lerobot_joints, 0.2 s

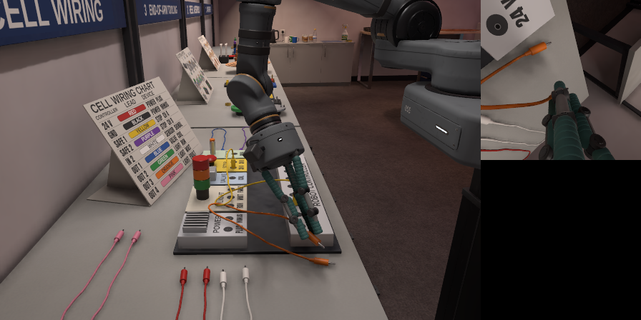R joints 59 -71 59 115 47 48 18, 354 83 95, -36 51 -78, -93 -29 24, 16. Torso joints 858. Base. Camera 474 678 475, 1 -93 -37, -100 0 -2
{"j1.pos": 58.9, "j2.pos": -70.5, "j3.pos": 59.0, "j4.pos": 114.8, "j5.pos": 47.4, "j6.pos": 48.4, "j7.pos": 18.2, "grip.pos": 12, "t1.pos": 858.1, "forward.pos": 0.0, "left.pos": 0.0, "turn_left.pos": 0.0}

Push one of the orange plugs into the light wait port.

{"j1.pos": 61.7, "j2.pos": -75.1, "j3.pos": 46.8, "j4.pos": 122.3, "j5.pos": 48.7, "j6.pos": 42.9, "j7.pos": 19.1, "grip.pos": 7, "t1.pos": 857.9, "forward.pos": 0.0, "left.pos": 0.1, "turn_left.pos": 0.0}
